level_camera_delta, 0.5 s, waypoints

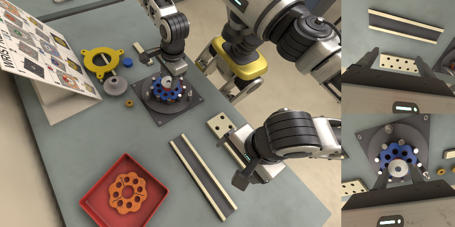R 33 480 380, 0 100 0, -56 0 83, 53. L 206 434 87, 0 100 0, -55 0 83, 99. Base. Camera 566, 7 89 45, 100 -8 0

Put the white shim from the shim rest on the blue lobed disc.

R501507501500500500490 L500500500 B500500500
